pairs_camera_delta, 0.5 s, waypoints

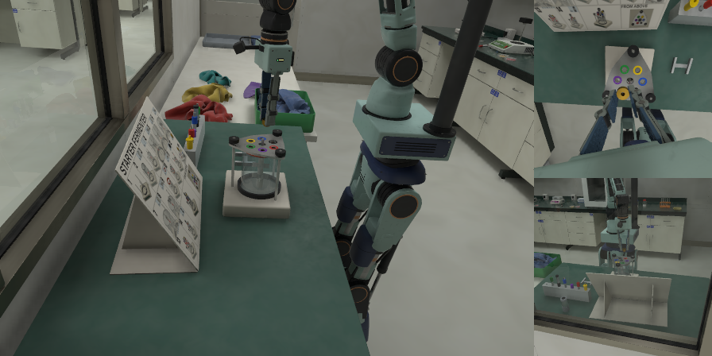R 2 -163 1020, -8 87 49, -36 -48 80, 25. Base. Camera 642, 8 -86 -50

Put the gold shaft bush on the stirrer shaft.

position x=-9 y=+0 z=+23 rotation rx=+0.8 ry=-1.2 rz=-0.8 grip=-25
